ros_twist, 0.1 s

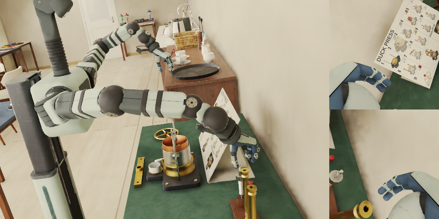R 672 -385 244, 0 0 -100, 87 49 0, 44, tips 12 11 105, 20 68 105, 5 68 105, -8 34 55. L 448 369 382, 0 0 -100, -91 42 0, 39, tips 12 -14 104, 20 -65 106, 5 -65 105, -9 -34 56. Base. Camera 518 -1234 759, -6 94 -34, 99 1 -15

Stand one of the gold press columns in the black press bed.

right_twist: {linear: {x: -0.004, y: 0.002, z: -0.007}, angular: {x: 0.00, y: 0.00, z: 0.00}}
right_gripper: {position: 0.044}
right_thumb: {thumb_x: 0.000, thumb_y: 0.000, thumb_z: 0.000}
right_index: {index_x: 0.000, index_y: 0.000, index_z: 0.000}
right_middle: {middle_x: 0.000, middle_y: 0.000, middle_z: 0.000}
right_ring: {ring_x: 0.000, ring_y: 0.000, ring_z: 0.000}
left_twist: {linear: {x: 0.000, y: 0.000, z: 0.000}, angular: {x: 0.00, y: 0.00, z: 0.00}}
left_gripper: {position: 0.039}
left_thumb: {thumb_x: 0.000, thumb_y: 0.000, thumb_z: 0.000}
left_index: {index_x: 0.000, index_y: 0.000, index_z: 0.000}
left_middle: {middle_x: 0.000, middle_y: 0.000, middle_z: 0.000}
left_ring: {ring_x: 0.000, ring_y: 0.000, ring_z: 0.000}
cmd_vel: {linear: {x: 0.000, y: 0.000}, angular: {z: 0.00}}
